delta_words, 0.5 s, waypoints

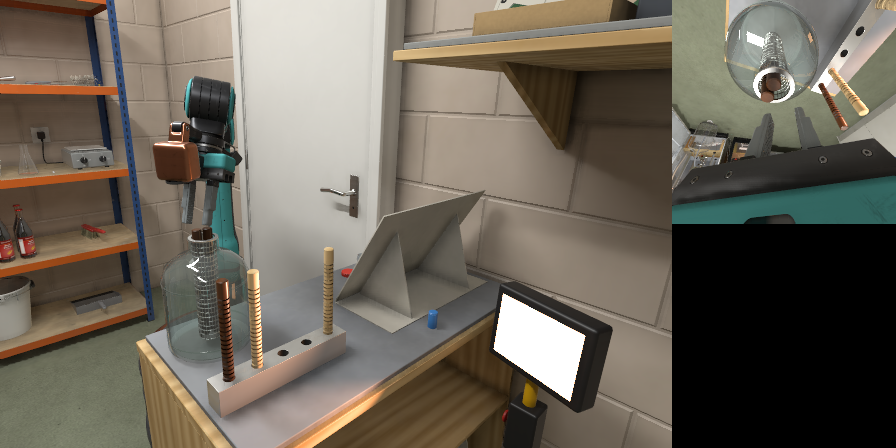R -258 222 751, -8 94 -33, 97 0 -24, 31. Camera 517, 0 29 96, 100 -1 0

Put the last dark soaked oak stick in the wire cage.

R right 84 down 15 near 162 ccw 29 open 5
